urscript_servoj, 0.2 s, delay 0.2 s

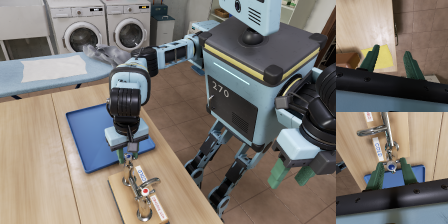R joints 109 -2 -78 56 82 -99 -30, 569 26 1028, 0 0 -100, 100 -6 0, 35. L joints 158 67 -109 108 -65 109 108, 389 373 1209, 1 1 -100, -91 42 0, 52. Torso joints 457. Base. Camera 755 427 1563, -49 -61 -63, -82 57 9
servoj([1.9001, -0.0334, -1.3647, 0.9700, 1.4316, -1.7312, -0.5161]) # right
rq_move(175) # right
servoj([2.7661, 1.1640, -1.8956, 1.8918, -1.1311, 1.8969, 1.8771]) # left
rq_move(135) # left
set_torso([0.457])
set_base([0.000, 0.000, 0.0000])

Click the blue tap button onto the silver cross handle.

servoj([1.9563, 0.0236, -1.3105, 1.0638, 1.4694, -1.8175, -0.4743]) # right
servoj([2.7660, 1.1630, -1.8955, 1.8929, -1.1303, 1.8964, 1.8791]) # left
